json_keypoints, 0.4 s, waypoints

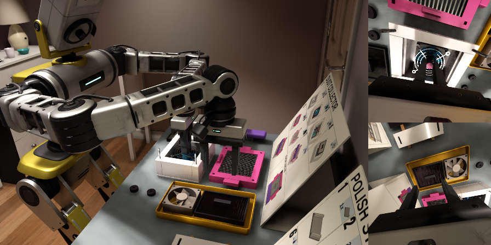R 541 -135 941, 0 0 -100, -100 -1 0, 58. L 380 52 861, 0 0 -100, 2 -100 0, 16. Base. Camera 710 -734 1351, -35 83 -43, 93 36 -6
{"right": {"points": [541.6, -135.6, 1060.8, 580.6, -134.8, 940.7, 502.3, -135.9, 940.8]}, "left": {"points": [380.7, 51.9, 981.1, 380.7, 33.6, 861.2, 380.0, 70.0, 861.1]}, "base": [0.0, 0.0, 0.000]}

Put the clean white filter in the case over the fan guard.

{"right": {"points": [541.5, -135.5, 1060.6, 580.4, -134.6, 940.6, 502.2, -135.7, 940.7]}, "left": {"points": [380.8, 51.8, 978.6, 380.7, 36.4, 858.7, 380.1, 67.0, 858.6]}, "base": [-0.1, 0.0, 0.000]}
